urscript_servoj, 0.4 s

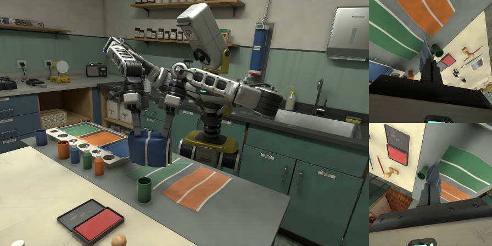R joints 131 38 -125 102 -62 55 120, 489 -123 187, 26 28 -92, -88 -32 -34, 2. L joints 96 10 -78 95 75 -98 11, 457 -37 189, 37 -5 -93, 88 32 34, 2. Torso joints 429. Base. Camera 1107 268 466, -89 -33 -31, -37 93 7
servoj([2.2778, 0.6601, -2.1856, 1.7842, -1.0886, 0.9572, 2.0959]) # right
rq_move(249) # right
servoj([1.6738, 0.1665, -1.3584, 1.6602, 1.3127, -1.7034, 0.1981]) # left
rq_move(250) # left
set_torso([0.429])
set_base([0.000, 0.000, 0.0000])

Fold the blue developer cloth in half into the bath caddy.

servoj([2.2826, 0.6573, -2.1879, 1.7831, -1.0897, 0.9633, 2.1036]) # right
rq_move(255) # right
servoj([1.6745, 0.1656, -1.3588, 1.6598, 1.3128, -1.7051, 0.1981]) # left
rq_move(255) # left
set_base([0.000, 0.000, -0.2363])
